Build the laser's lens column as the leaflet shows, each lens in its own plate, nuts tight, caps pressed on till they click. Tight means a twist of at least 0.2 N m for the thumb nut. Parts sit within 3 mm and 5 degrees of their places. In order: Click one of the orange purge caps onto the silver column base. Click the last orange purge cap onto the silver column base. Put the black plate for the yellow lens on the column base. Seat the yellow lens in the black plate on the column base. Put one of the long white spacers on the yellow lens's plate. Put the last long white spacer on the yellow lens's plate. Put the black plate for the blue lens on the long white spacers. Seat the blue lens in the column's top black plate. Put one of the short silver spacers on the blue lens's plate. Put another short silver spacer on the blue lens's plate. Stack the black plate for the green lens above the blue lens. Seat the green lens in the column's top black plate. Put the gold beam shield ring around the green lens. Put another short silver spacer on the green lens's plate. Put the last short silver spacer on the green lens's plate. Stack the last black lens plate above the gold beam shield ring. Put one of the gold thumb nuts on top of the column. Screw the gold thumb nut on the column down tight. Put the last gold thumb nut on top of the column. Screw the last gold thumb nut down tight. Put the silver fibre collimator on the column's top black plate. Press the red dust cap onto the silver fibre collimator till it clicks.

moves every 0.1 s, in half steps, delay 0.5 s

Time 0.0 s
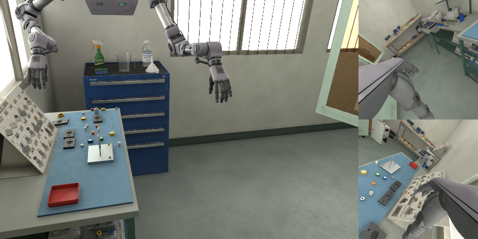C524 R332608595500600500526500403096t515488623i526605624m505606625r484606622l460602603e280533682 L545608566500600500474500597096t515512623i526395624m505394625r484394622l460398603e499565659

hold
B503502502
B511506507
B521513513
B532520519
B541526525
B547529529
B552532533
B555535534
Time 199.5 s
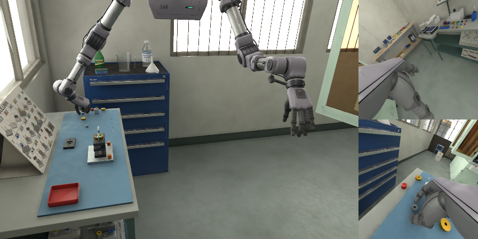C524 R359669645488597523593503535013t515526624i522565625m505544573r489540565l473538558e390559637 L605607486500600500499500600096t515512623i526395624m505394625r484394622l460398603e585564588

Rt500504500i500495500
Rt500504500i500495500
Ri500495500
Rt500504500i500495500
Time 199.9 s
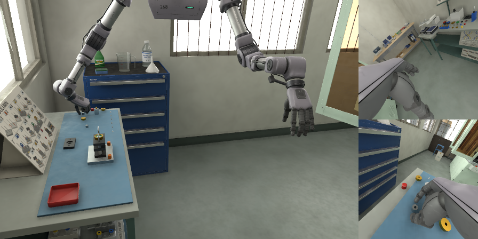C524 R359669645488597523593503535011t515528624i522564626m505544574r489540566l473538559e390559637 L605607486500600500499500600096t515512623i526395624m505394625r484394622l460398603e585564588

Rt500501499i500498499
Rt500507498i499493497m500500498r500500499l500500499
Rt501512496i499488495m500500497r500500497l500500497
Rt502514496i499487495m500500497
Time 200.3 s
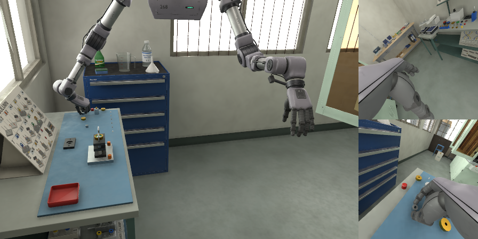C524 R359669645488597523593503535005t515532624i522559626m505544574r489540566l473538559e390559637 L605607486500600500499500600096t515512623i526395624m505394625r484394622l460398603e585564588

Rm500500497r500500497
R500498500m500500497r500500497l500500498
R498488501i499487495m500500497l500500498
R501474497t504513496m500500497r500500497l500500498
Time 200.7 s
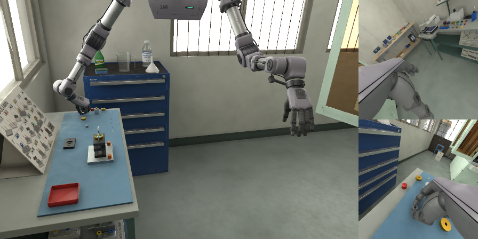C524 R359669645488597523593503535002t514533624i521557625m505544573r489540565l473538558e390559637 L605607486500600500499500600096t515512623i526395624m505394625r484394622l460398603e585564588

R509454480500506500500m500500497r500500497l500501498
R522440456500510500500
R535448431499512498500m500500497r500501497l500501498
R545464413499514498500
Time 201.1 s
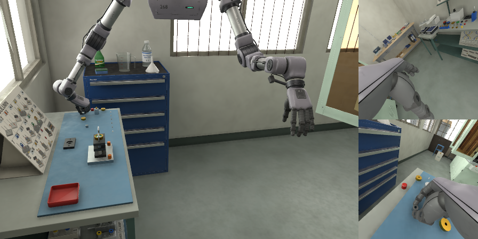C524 R359668645488597523593503535001t514534624i521556625m505544569r489540561l473538555e389558639 L606607486500600500499500600096t515512623i526395624m505394625r484394622l460398603e585564588

R548474404499514498500
R548474399499512498500m500501498r500501499l500501498
R544474401499512498500
R544476401499514498500
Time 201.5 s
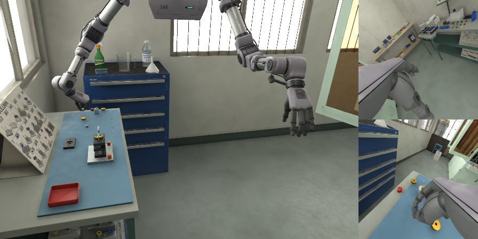C524 R363657637489596524595503530001t514534624i521556625m505544566r488540558l473539553e382548649 L605607486500600500499500600096t515512623i526395624m505394625r484394622l460398603e585564588

R544476401499514498500
R546476400499512498500
R546476403499512498500
R544476404500512500500
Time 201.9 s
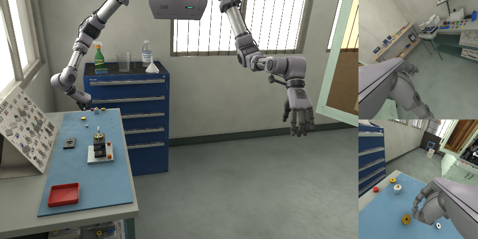C524 R373652617491597524598503522002t514534624i521556625m505545563r488542556l472540551e381548646 L605607486500600500499500600096t515512623i526395624m505394625r484394622l460398603e585564588

R543476402500512500500
R543476400499512498500
R543476402499510498500
R543476402500510500500
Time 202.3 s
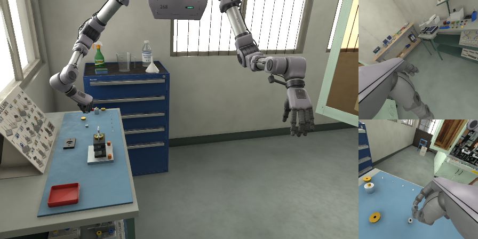C524 R381647599494597525599503514002t514534624i521556625m505545563r488542556l472540551e383553639 L605607486500600500499500600096t515512623i526395624m505394625r484394622l460398603e585564588

R544476404502510499500
R544476404502510499500
R543476402500510500500t505513496r500501500l500501500
R544474401498510501500
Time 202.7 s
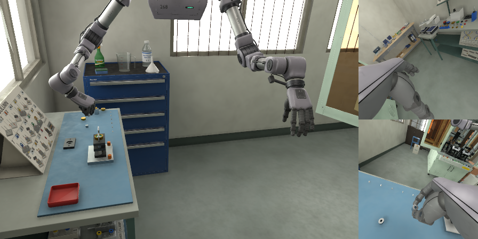C524 R391642578497597525600502505002t514534624i521556625m505545563r488542556l472540551e389560628 L605607486500600500499500600096t515512623i526395624m505394625r484394622l460398603e585564588

R546472400499510503500
R546474403501510502500
R546472403500510500500
R543476410500508500500
